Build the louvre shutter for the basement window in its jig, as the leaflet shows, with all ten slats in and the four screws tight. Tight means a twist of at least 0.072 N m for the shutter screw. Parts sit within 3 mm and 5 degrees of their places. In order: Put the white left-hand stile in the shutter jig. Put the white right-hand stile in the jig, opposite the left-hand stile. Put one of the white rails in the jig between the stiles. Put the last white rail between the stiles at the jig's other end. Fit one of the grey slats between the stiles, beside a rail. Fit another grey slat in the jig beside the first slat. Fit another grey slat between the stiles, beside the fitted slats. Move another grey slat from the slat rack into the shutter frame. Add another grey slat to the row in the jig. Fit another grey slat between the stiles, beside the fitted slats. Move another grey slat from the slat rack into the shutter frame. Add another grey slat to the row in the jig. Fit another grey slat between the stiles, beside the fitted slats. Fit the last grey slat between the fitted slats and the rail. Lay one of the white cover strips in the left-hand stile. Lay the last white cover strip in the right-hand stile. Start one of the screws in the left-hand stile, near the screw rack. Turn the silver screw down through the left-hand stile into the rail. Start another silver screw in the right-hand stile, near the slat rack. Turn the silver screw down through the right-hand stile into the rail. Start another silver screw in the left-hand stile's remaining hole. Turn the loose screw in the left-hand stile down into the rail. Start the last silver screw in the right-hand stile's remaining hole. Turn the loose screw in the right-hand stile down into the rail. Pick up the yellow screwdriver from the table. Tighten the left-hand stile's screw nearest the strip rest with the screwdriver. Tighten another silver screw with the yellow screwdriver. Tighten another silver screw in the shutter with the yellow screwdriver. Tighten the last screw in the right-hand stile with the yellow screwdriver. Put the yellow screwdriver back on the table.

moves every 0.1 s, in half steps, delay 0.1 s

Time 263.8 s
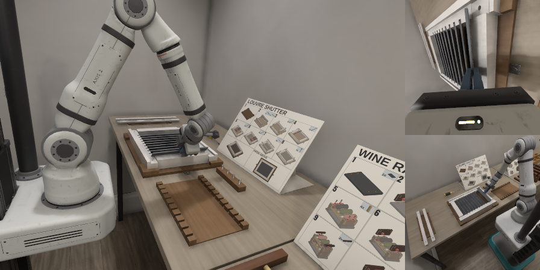C518 R488588476472570565531571437005e455469421

hold
hold
R498500500
hold
R500500500
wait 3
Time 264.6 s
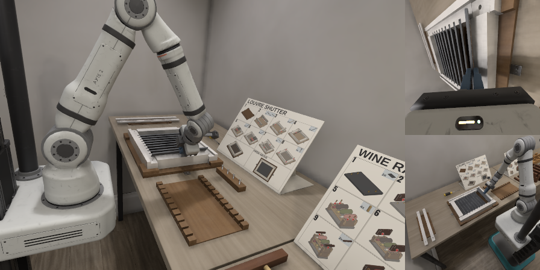C518 R488588476472570566531571437005e456469421

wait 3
R498500498
R496500499502498500500
hold
R498502500502498502500
R498504500
R498506500502496502500
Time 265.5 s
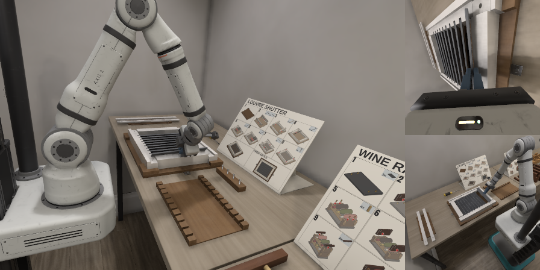C518 R487588476471569566531572438005e456469421

R498504500502496502500
R500500500500500500500
hold
hold
hold
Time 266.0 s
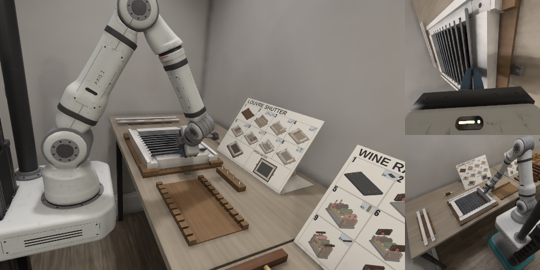C518 R487588476470568567531573439005e457470421

hold
hold
R498500500500498500500
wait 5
R498500498498498498500
hold
R498500498495498497500
R498500498493498497500
hold
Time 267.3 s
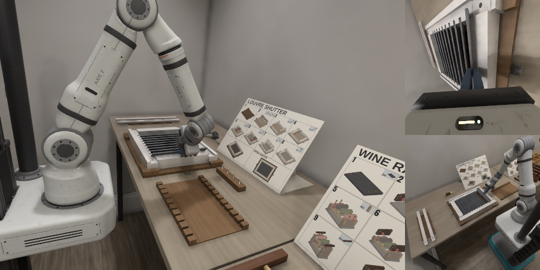C518 R487588476471570565532571438005e456469422

R498498498496498499500
R498500498496498499500
R496500501493498497500
R496500501493498497500
R496500501
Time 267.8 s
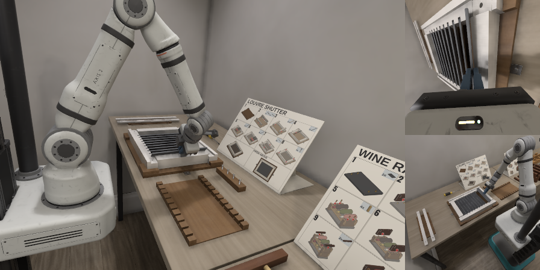C518 R487588477472573562533569435005e454468422

R496502501496498499500
R496504503494498499500
hold
R496504503496498499500
R496504503496498499500
